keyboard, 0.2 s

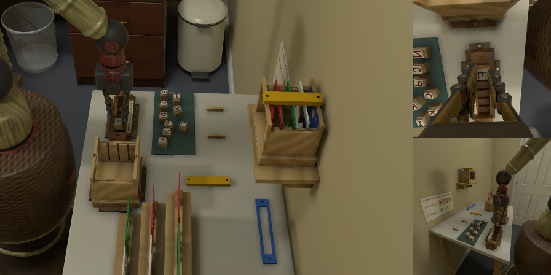R -178 1095 1018, 0 100 -1, -100 0 -2, 18. Camera 1979, 5 75 66, 100 -6 0

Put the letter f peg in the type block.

> a1 f5 x4
